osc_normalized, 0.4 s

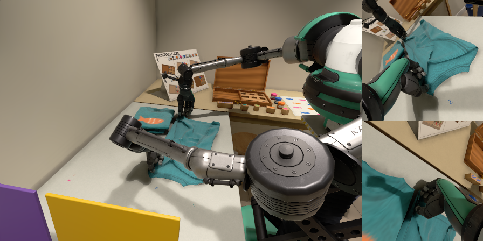R 551 -279 25, 3 39 -92, -7 -92 -39, 34, tips 15 22 125, 21 71 126, 4 71 125, -13 72 121, -27 74 109. L 547 114 17, -1 -5 -100, 15 99 -5, 25, tips 15 -27 124, 21 -67 126, 4 -67 125, -13 -68 122, -28 -70 109. Base. Camera 382 564 438, 17 -87 -47, -98 -22 5

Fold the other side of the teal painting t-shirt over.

[0.008, 0.017, 0.000, -0.214, 0.031, -0.139, 0.24, 0.000, 0.000, 0.000, -0.002, 0.006, -0.006, 0.000, 0.000, 0.000, 0.000, 0.000, 0.000, 0.000, 0.000, 0.000, 0.000, 0.000, 0.000, 0.000, 0.000, 0.000, 0.28, 0.000, 0.000, 0.000, 0.007, -0.003, 0.000, 0.000, 0.000, 0.000, 0.000, 0.000, 0.000, 0.000, 0.000, 0.000, 0.000, 0.000, 0.000]
